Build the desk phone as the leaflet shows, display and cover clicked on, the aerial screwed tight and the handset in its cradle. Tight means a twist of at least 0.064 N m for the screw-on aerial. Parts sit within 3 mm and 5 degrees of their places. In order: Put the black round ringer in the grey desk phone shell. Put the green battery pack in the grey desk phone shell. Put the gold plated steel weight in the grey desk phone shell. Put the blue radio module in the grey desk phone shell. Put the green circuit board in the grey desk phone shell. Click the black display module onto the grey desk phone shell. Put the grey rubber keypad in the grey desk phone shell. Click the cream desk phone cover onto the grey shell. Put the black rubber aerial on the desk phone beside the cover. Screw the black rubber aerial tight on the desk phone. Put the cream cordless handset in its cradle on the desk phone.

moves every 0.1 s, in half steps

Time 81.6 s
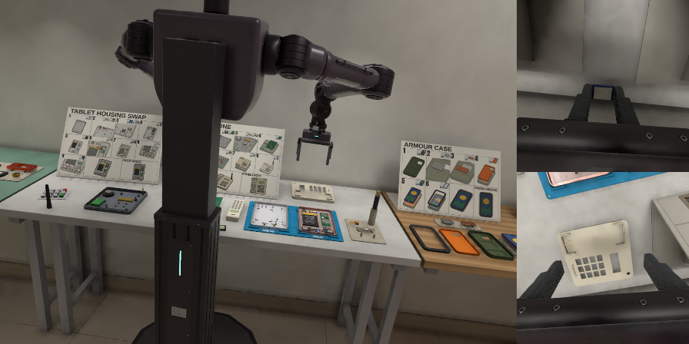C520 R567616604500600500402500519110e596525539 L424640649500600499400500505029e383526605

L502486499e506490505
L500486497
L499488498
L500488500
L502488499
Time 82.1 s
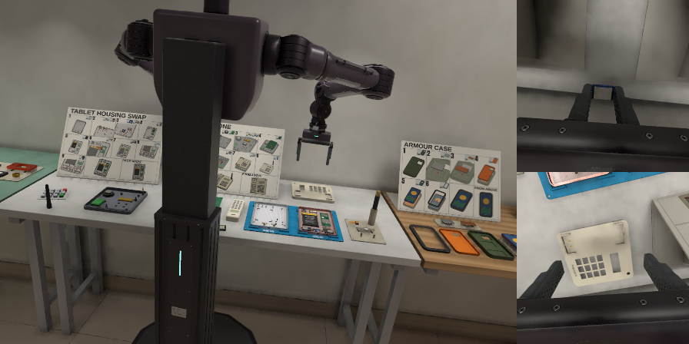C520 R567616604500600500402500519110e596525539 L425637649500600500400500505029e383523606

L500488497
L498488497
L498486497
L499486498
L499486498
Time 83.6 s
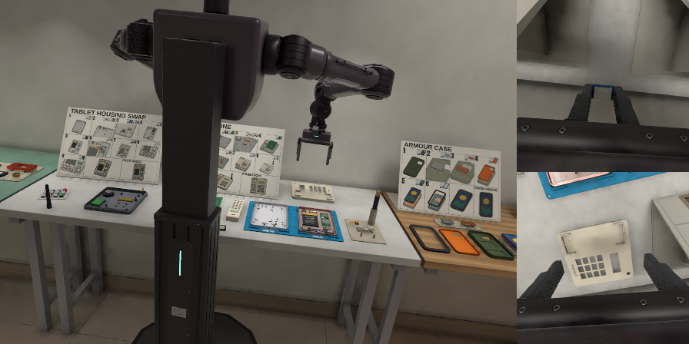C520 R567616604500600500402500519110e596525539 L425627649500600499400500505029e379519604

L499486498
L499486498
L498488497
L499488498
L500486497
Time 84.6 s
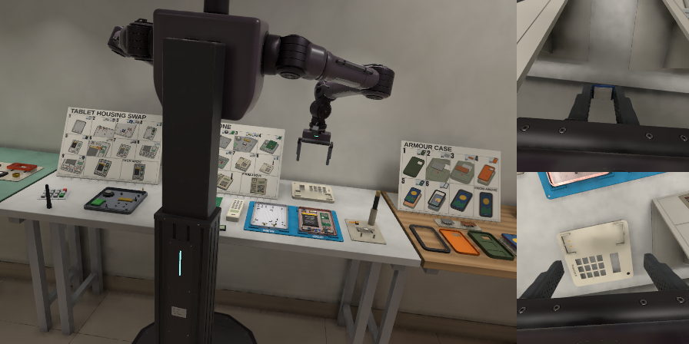C520 R567616604500600500402500519110e596525539 L425620649500600499400500505029e377516604

L499488498e505492504
L500488497e504494502
L499490496
L499486498
L499488498
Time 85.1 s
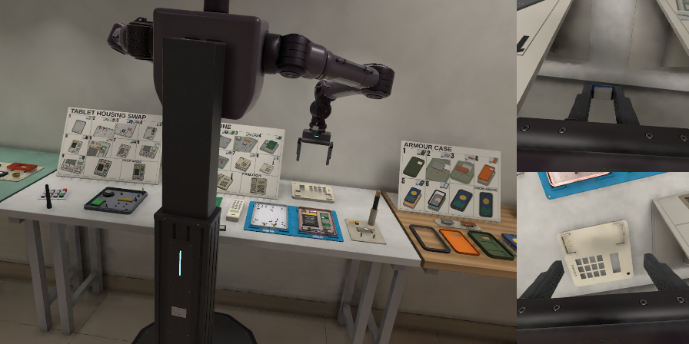C520 R567616604500600500402500519110e596525539 L425617649500600499400500505029e377514603

L499488498
L498488497
L498486497
L500488497
L500488497
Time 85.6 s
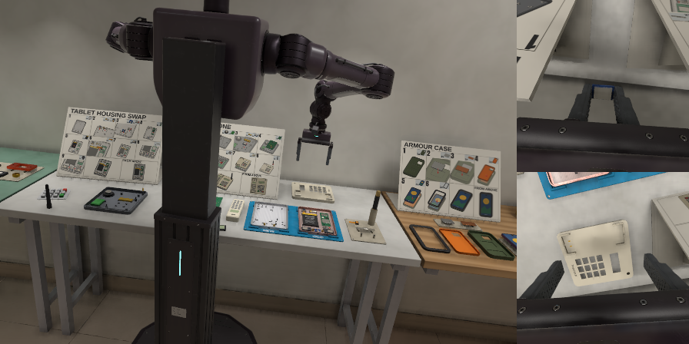C520 R567616604500600500402500519110e596525539 L425614649500600499400500505029e376512603

L499488498
L499488498
L499488498
L498486497
L498486497
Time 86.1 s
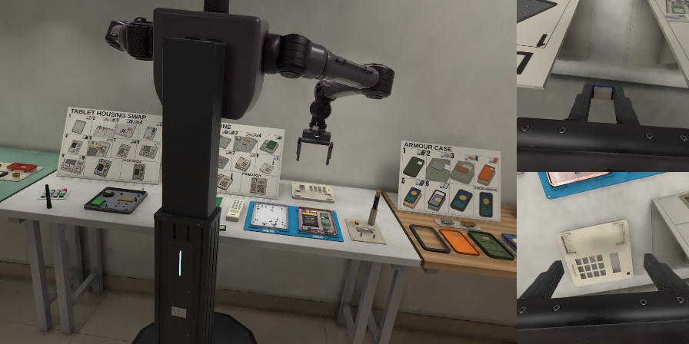C520 R567616604500600500402500519110e596525539 L425611649500600499400500505029e376511603

L499488498
L499490498
L499488498
L499488498
L499490498
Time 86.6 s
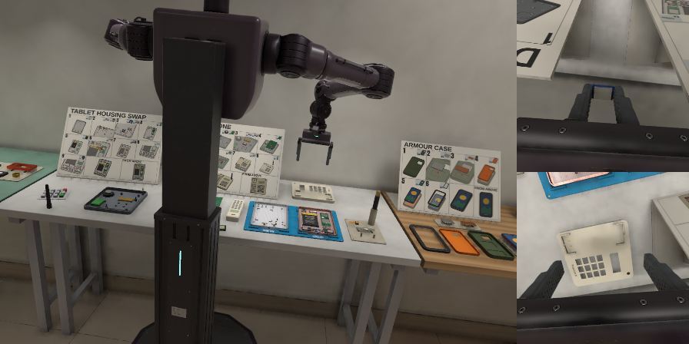C520 R567616604500600500402500519110e596525539 L425608649500600499400500505029e375510602

hold
hold
hold
L500492497
L499482498
L499470498
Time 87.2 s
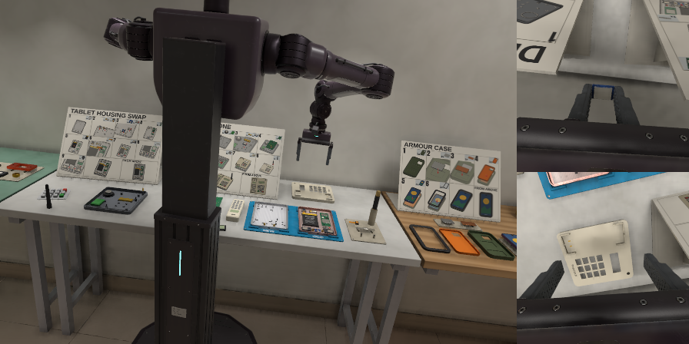C520 R567616604500600500402500519110e596525539 L425606649500600500400500505029e375509602

L498462497
L495454496
L495452496e500468497
L497452492e502458496
L496452488e500458493
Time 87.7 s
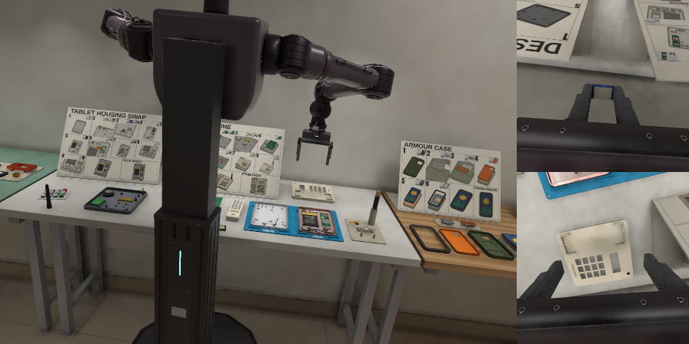C520 R567616604500600500402500519110e596525539 L424593648500600500400500505029e373502600

L494458485e500466493
L494468485e498478494
L494480489
L495488494
hold
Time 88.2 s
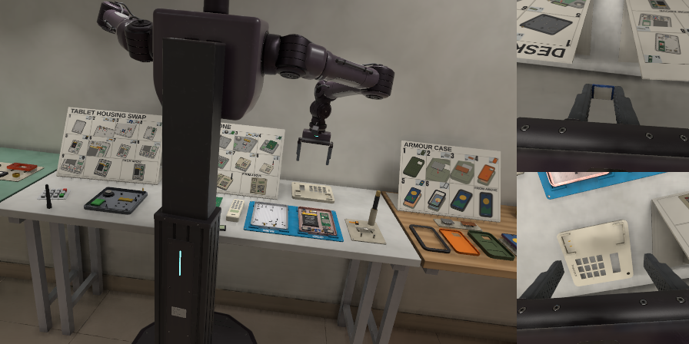C520 R567616604500600500402500519110e596525539 L423587646500600499400500505029e371496598

hold
L499498496
L499498496
hold
B493500500
B482501500
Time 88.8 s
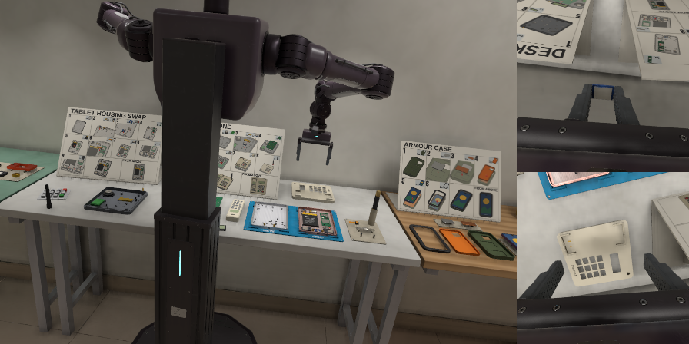C520 R567616603500600500402500519110e596525538 L423587645500600499400500505029e370496596

B469501500
B457502501
B448502501
B442502501
B438502501
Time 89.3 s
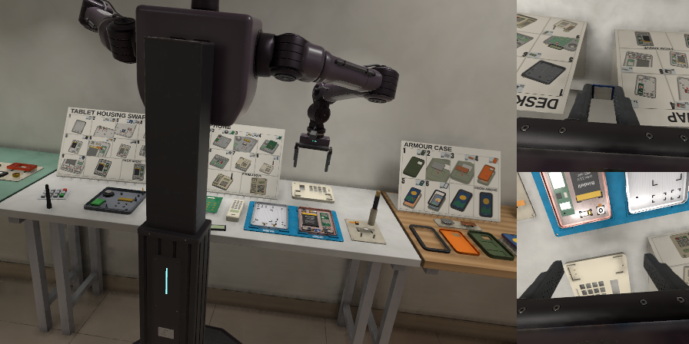C520 R561616579500600500402500519110e590525514 L416586620500600500400500505029e364496572

B437503501
B440503500
B445502500
B452501501
B462501501
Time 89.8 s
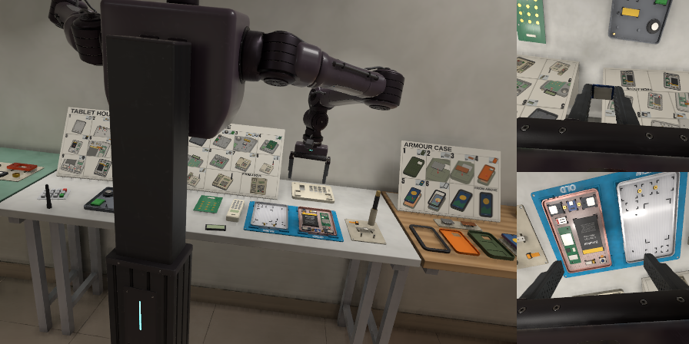C520 R554616548500600500402500519110e583525485 L409587590500600500400500505029e358496542

B473501500
B486501500
hold
hold
hold
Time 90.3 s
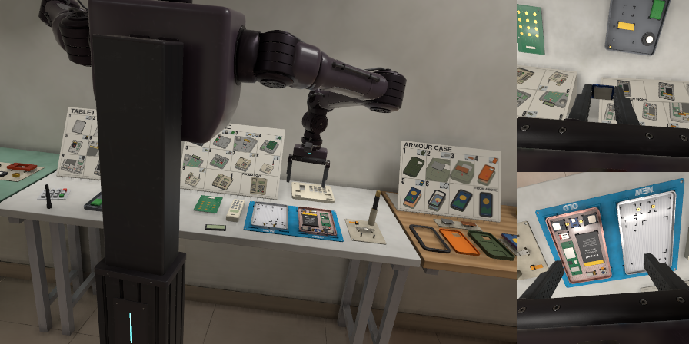C520 R552616542500600500402500519110e581525478 L407587584500600499400500504029e356496535

hold
hold
hold
hold
hold
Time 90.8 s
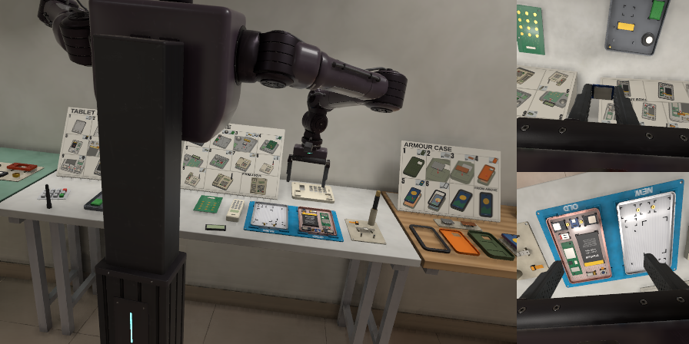C520 R552616541500600500402500519110e581525477 L407587583500600500400500504029e355496534

hold
hold
L496506488
L492518479
L488532467
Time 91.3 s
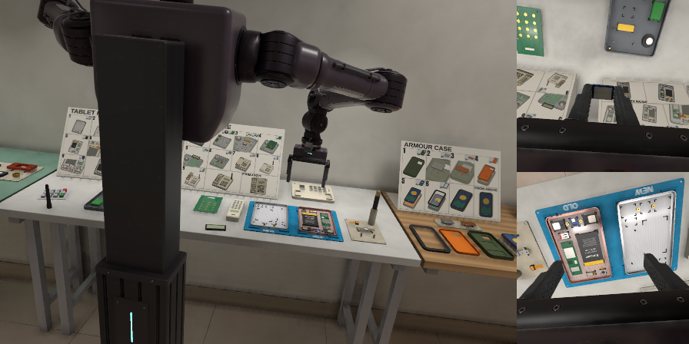C520 R552616542500600500402500519110e581525477 L407589581500600499400500504029e354497534

L485544459
L481556454500502500500
L480560453
L480562453
L480562453
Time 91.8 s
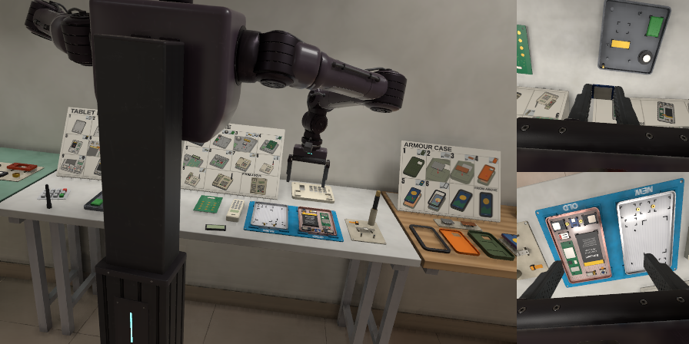C520 R552616542500600500402500519110e581525478 L402604570500600499400500505029e348504529

L478564454502502499500
L478564457
L480568460
L483570460e492538489
L481568461e489542486
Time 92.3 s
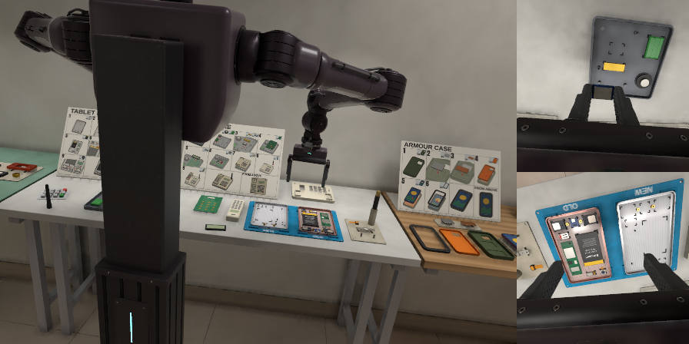C520 R552616542500600500402500519110e581525478 L396623558500600500400500506029e343513525

L480566463502500499500
L479566465
L479566465502500499500
L483556470
L486544478502500499500
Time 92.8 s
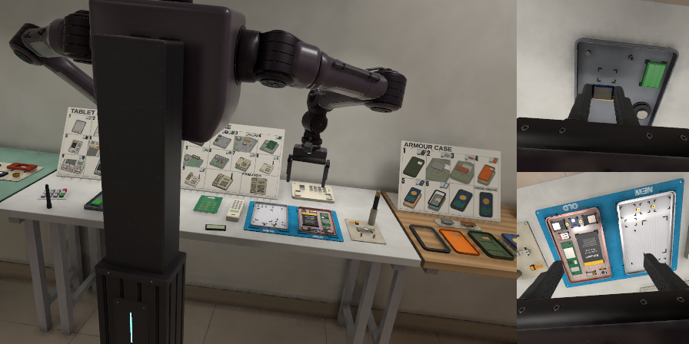C520 R552616542500600500402500519110e581525478 L391641550501600500400501506029e342521522

L491530484
L493520488e498516494
hold
hold
hold
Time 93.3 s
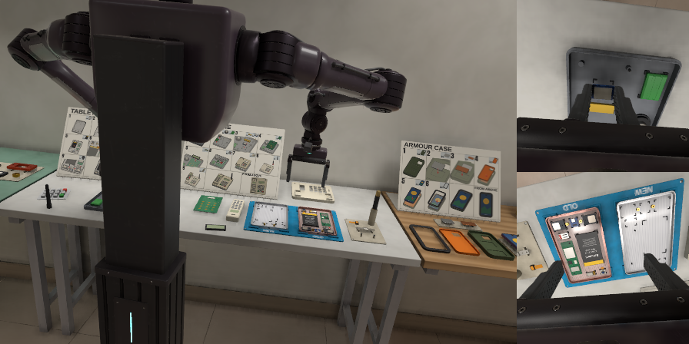C520 R552616542500600500402500519110e581525478 L389646547502600501400501506029e341524521

hold
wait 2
L500502500
L500506503
L499512506500502500500
L500514510
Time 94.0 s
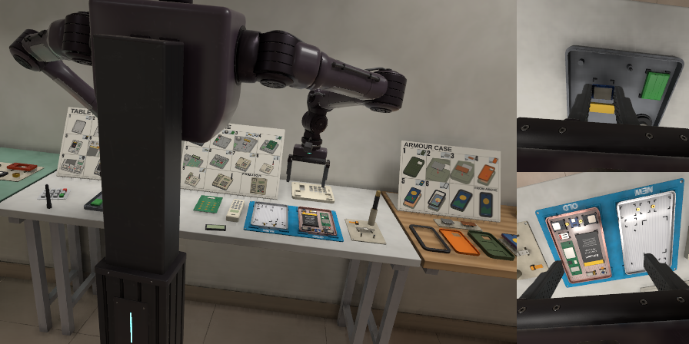C520 R552616542500600500402500519110e581525478 L389648548501600501400501507029e342525522

L500518507502502499500
L501520504
L500518500
L498514501
L499508498
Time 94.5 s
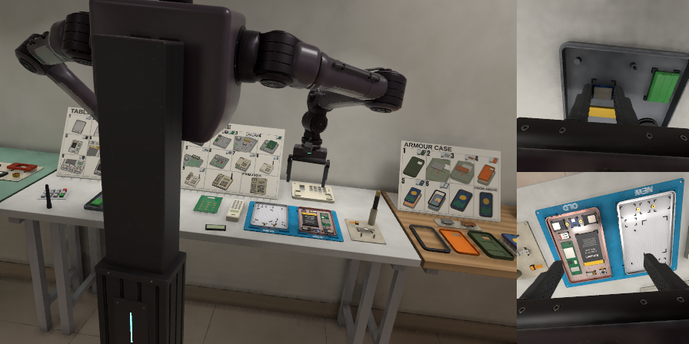C520 R552616542500600500402500519110e581525478 L390653550502600501400502508029e344527523

L500504497
hold
L499500498
hold
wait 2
L499500498
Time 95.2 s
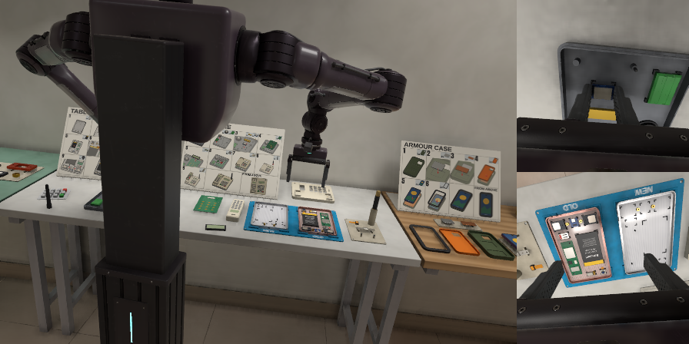C520 R552616542500600500402500519110e581525478 L389654550502600501400502508029e345528524

L499502498
hold
L500502497
hold
L499502498
L499502498
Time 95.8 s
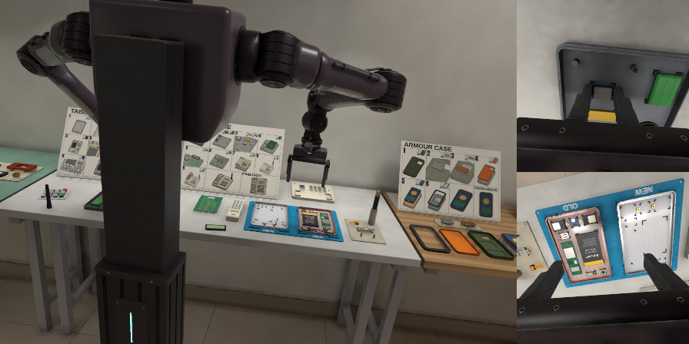C520 R552616542500600500402500519110e581525478 L389654550502600501400502508029e345528524

L500498497
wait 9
L499500498
hold
L500502497
hold
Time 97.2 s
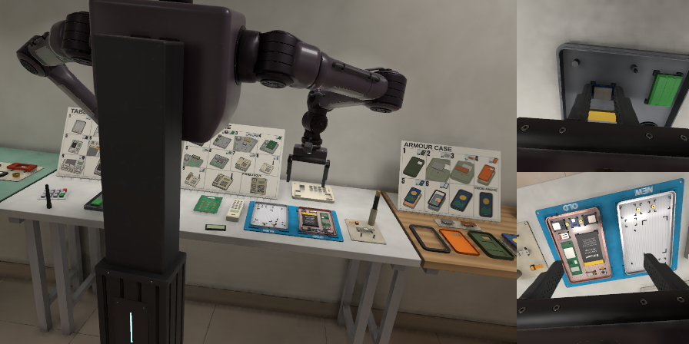C520 R552616542500600500402500519110e581525478 L389654550502600501400502508029e345528524

L499498498
hold
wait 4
L500498497
hold
L500496497
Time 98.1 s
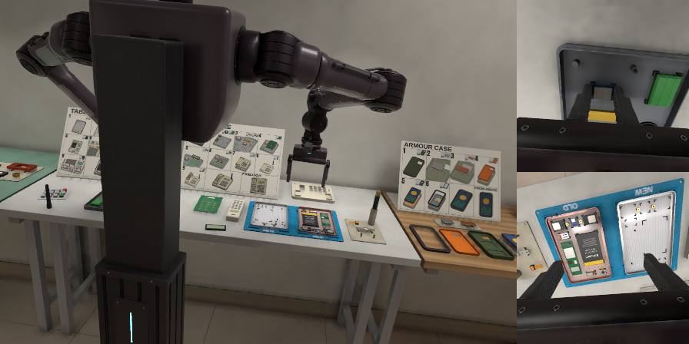C520 R552616542500600500402500519110e581525478 L389654550502600501400502508029e345528523

L502496496
hold
hold
hold
L500500500
L500502500
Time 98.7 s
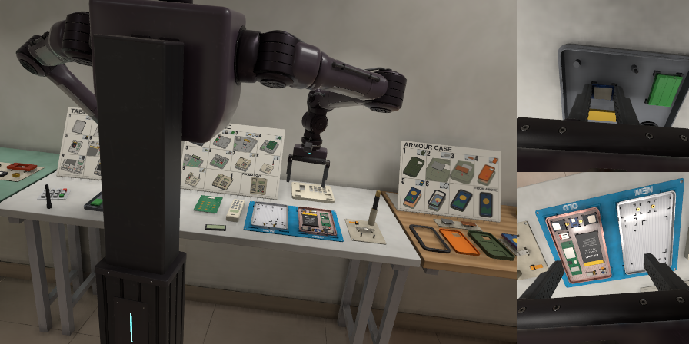C520 R552616542500600500402500519110e581525478 L390654550502600501400502508029e345528523

hold
L499502498
L499502498
L499498498
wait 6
L500498497
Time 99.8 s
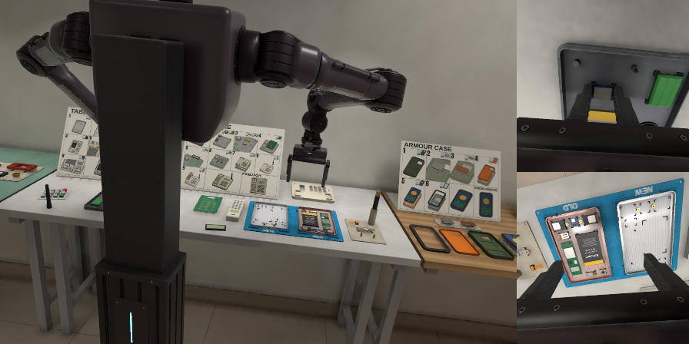C520 R552616542500600500402500519110e581525478 L390654550502600501400502508029e345528524

L499498496
hold
hold
L500500497
L502502499
hold
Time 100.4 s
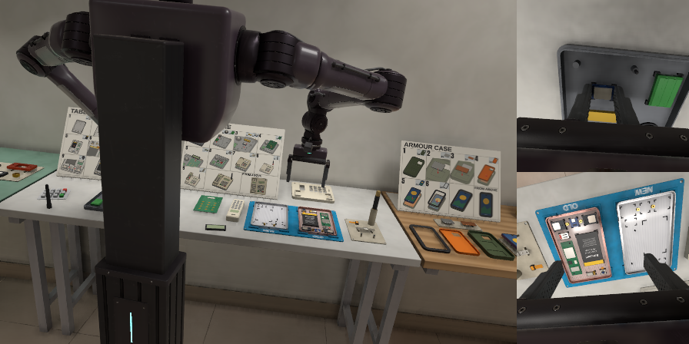C520 R552616542500600500402500519110e581525478 L390654549502600501400502508029e345528524

L500502497
hold
hold
hold
L499500498
hold
L498498497
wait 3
L500500500
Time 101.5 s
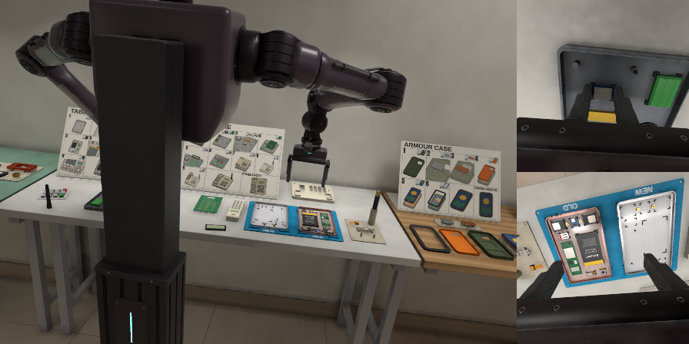C520 R552616542500600500402500519110e581525478 L389654549502600502400502508029e344528523

hold
hold
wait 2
L499498498500500500514
L499498498500500500511
hold
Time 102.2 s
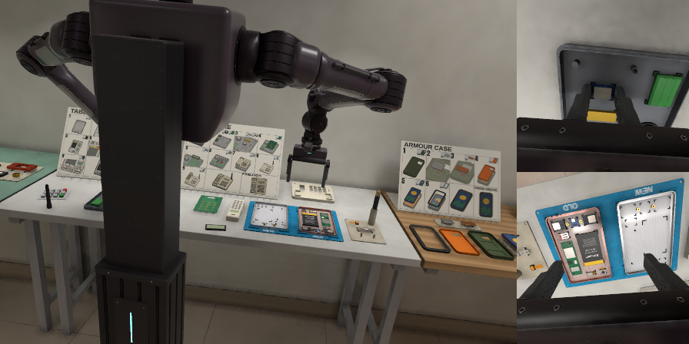C520 R552616542500600500402500519110e581525478 L389654550502600501400502508039e345528523

hold
hold
hold
hold
hold
L502484499
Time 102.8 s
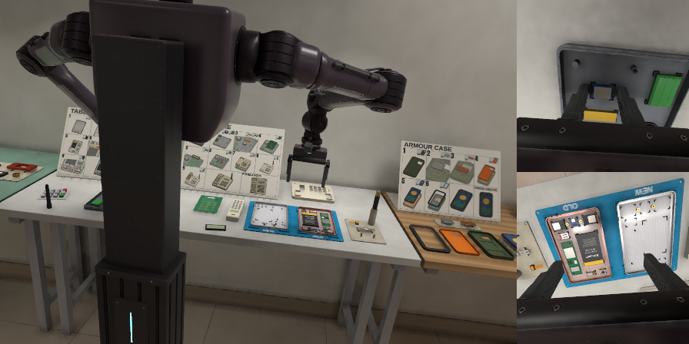C520 R552616542500600500402500519110e581525478 L389654549502600501400502508040e345528523

L502470499500500500506
L502458499
L506452498500500500515
L527456503498500501500
L547464510500500503515
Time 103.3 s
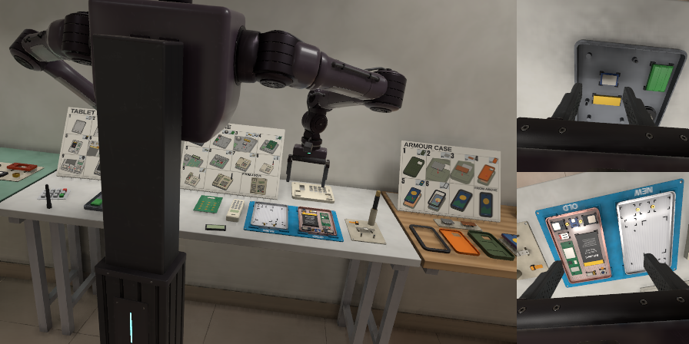C520 R552616542500600500402500519110e581525478 L393643550501600501400501508062e342524522

L571472515e539502546
L585476517498500501507e554506557
L588484517e563510558
L586492518498500501506
L582496516
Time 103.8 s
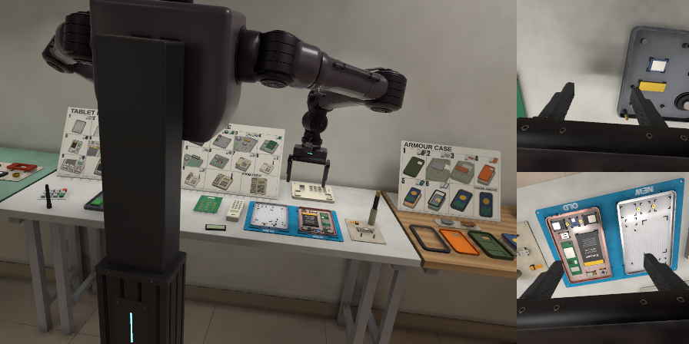C520 R552616542500600500402500519110e581525478 L416638555500600500400500508076e356526535

L578498514500500500506
L578500514
L579502516500502500505e576514536
L581502519e579510533
L582500524500500500506
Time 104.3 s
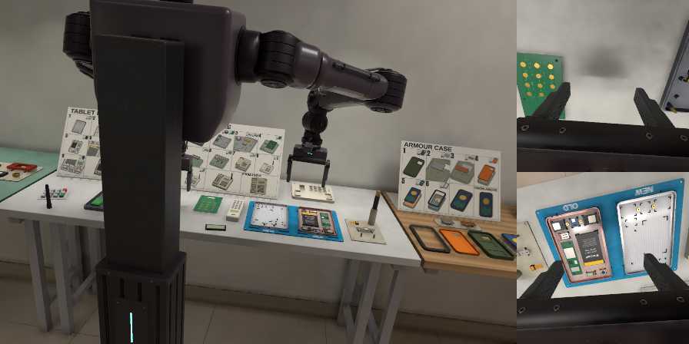C520 R552616542500600500402500519110e581525478 L439639560500600500400500509093e375530544

L580500520
L575502517502500499506
L568504514
L565504514502500499504
L557508513
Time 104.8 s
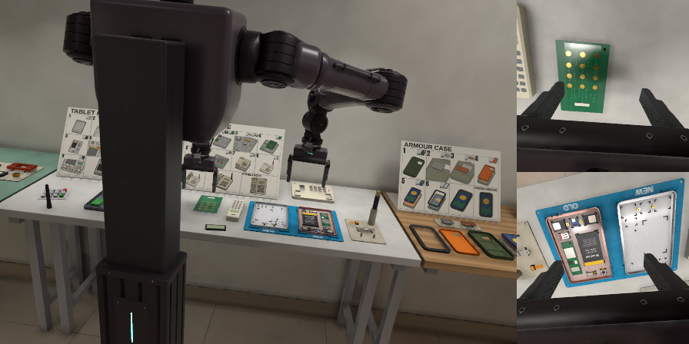C520 R552616542500600500402500519110e581525477 L459640565500600500400500508103e395535547

L546516511e562510499
L533530508
L520538507
L512534503
L507522500
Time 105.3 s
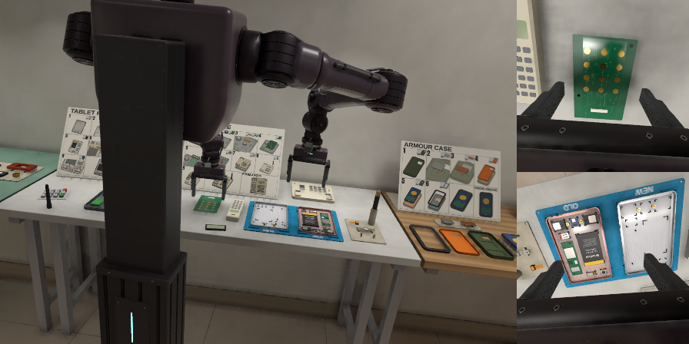C520 R552616542500600500402500519110e581525478 L467649567500600500400500508103e407539545

L503510500
L499502498
hold
hold
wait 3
L496498498
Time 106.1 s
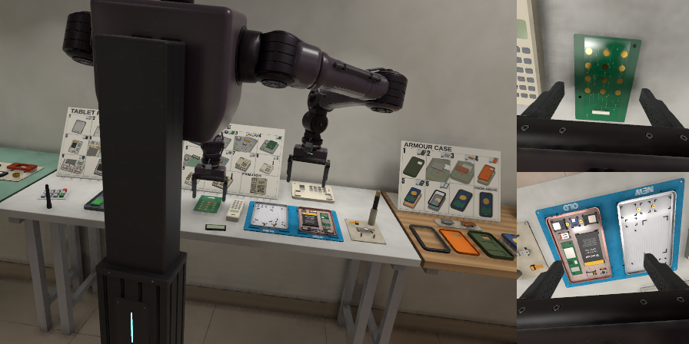C520 R552616542500600500402500519110e581525478 L467650567500600500400500508103e408540545

hold
L497498500
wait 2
L496502498
L496508498500500500497
L496514498
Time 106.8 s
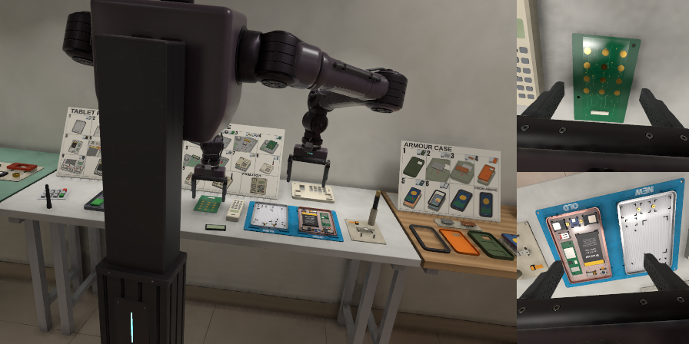C520 R552616542500600500402500519110e581525478 L467651567500600500400500508103e408541544

L497516500
L497516500
L499516498
L499510498
L497504500
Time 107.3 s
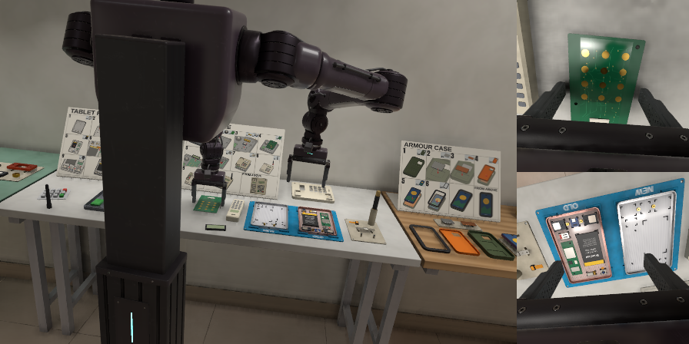C520 R552616542500600500402500519110e581525478 L467655567500600500400500508100e410543543

hold
L499500498500500500497
L499498498500500500495
hold
hold
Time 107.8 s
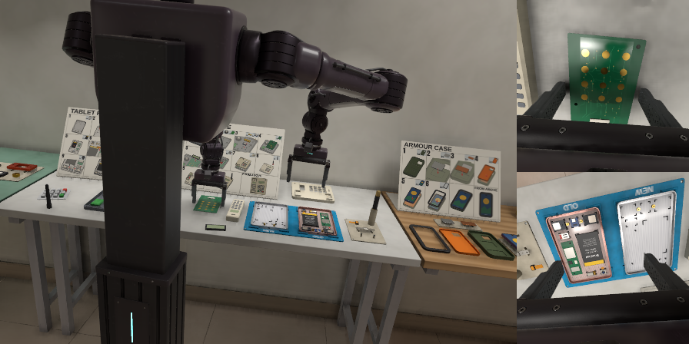C520 R552616542500600500402500519110e581525478 L467655567500600500400500508100e410543543

hold
L497498500500500500495
hold
L498498497500500500495
hold
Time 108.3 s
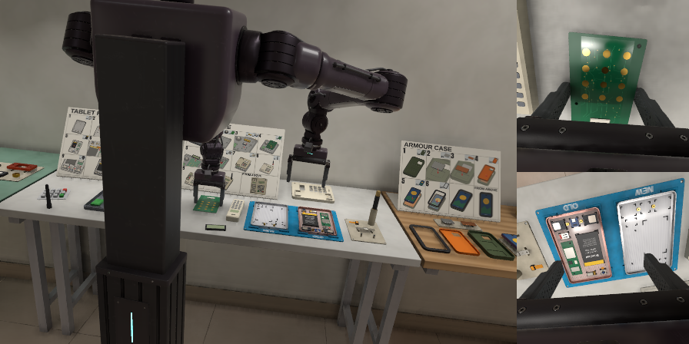C520 R552616542500600500402500519110e581525478 L467655568500600500400500508087e410543543

L498498497500500500495
hold
L499498498502500499495
hold
L497498500500500500504
hold
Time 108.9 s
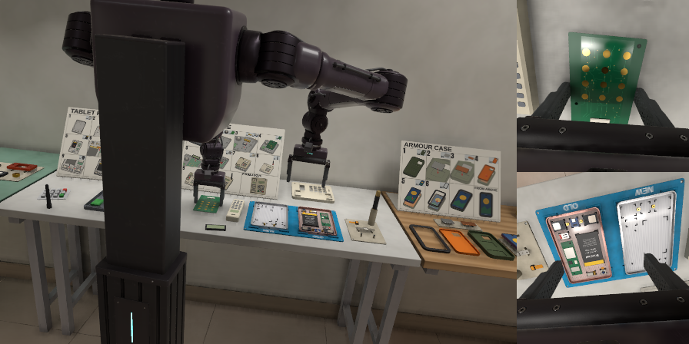C520 R552616542500600500402500519110e581525478 L467655568500600500400500508087e410543543

hold
L498486497
L496472495
L493456498e485474514
L488448497e479468515
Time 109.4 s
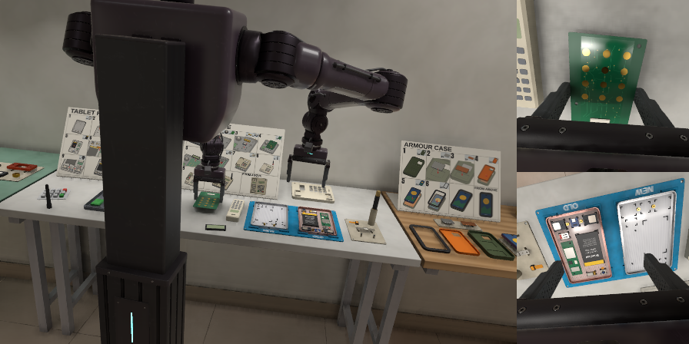C520 R552616542500600500402500519110e581525478 L466650567500600500400500508087e408540545

L486458498
L483478498
L476492495
L469494495
L461496494
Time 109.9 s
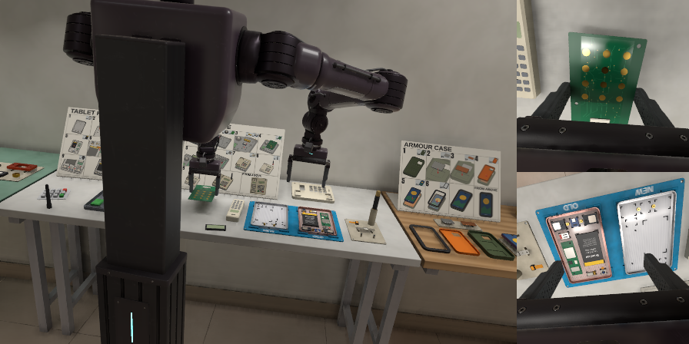C520 R552616542500600500402500519110e581525478 L461644567500600500400500508087e400536547

L454496492
L444496489
L438494486e448488497
L432494486e444486494
L431496484e440488490
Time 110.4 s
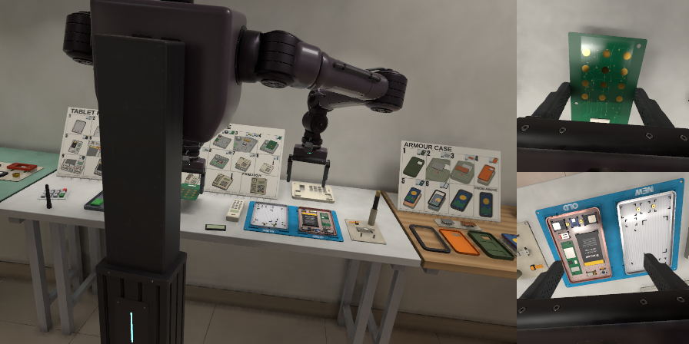C520 R552616542500600500402500519110e581525478 L446643565500600500400500508087e386534546

L427498482e440488487
L424498484e438486484
L419500485e437488479
L416498485e437486475
L419498485e440484472
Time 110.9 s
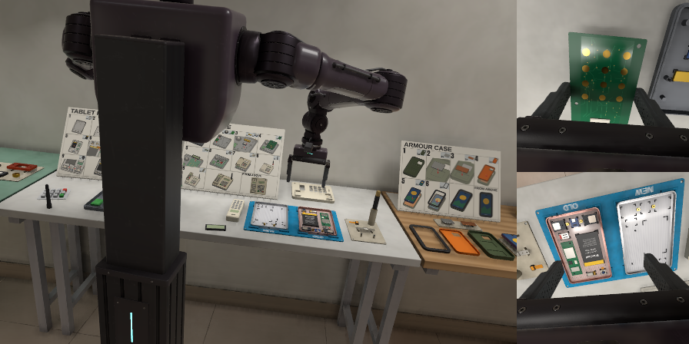C520 R552616542500600500402500519110e581525477 L425643561500600500400500508087e367530541

L422500486e447486472
L428500486
L428500486
L430500487
L433500487
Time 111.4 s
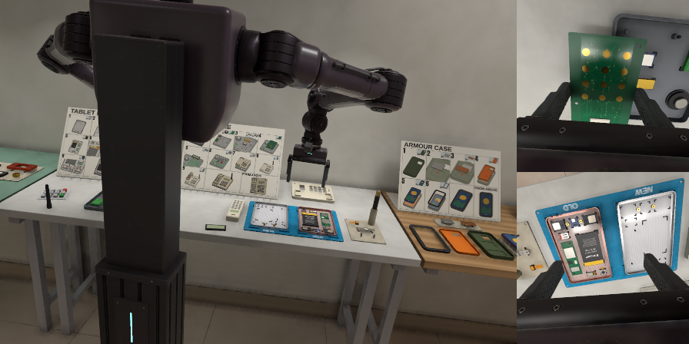C520 R552616542500600500402500519110e581525478 L405643558500600500400500508087e352526532

L439504488
L447510489
L457518492
L466524495e498502497
L478520497
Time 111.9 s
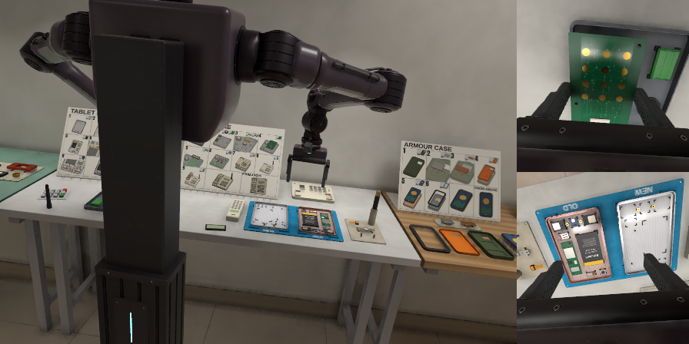C520 R552616542500600500402500519110e581525478 L391647556500600500400500508087e346526526

L489510498
L493504498
hold
hold
hold
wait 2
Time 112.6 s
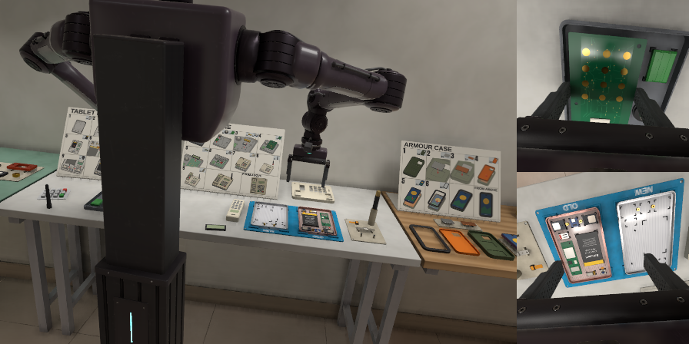C520 R552616542500600500402500519110e581525478 L389649556500600500400500508087e346526526

L503498498
hold
hold
hold
L500504500
L498506501
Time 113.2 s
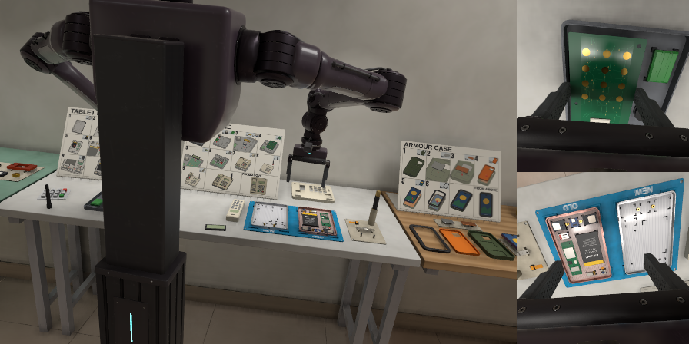C520 R552616542500600500402500519110e581525478 L390649556500600500400500508087e346526526

L499508498
L500508497
hold
L500502500
hold
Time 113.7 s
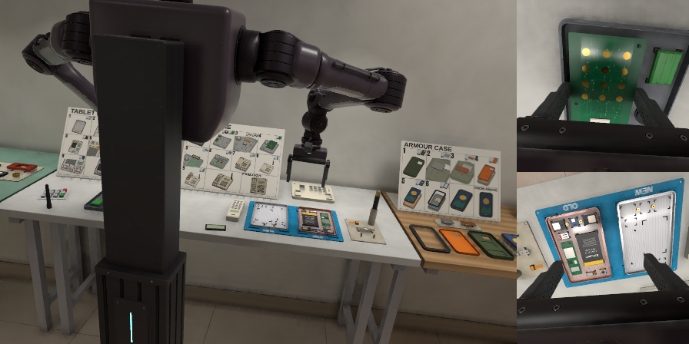C520 R552616542500600500402500519110e581525478 L390651556500600500400500508087e347527526

hold
L499498498
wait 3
L500500497
L500502497
L499502498
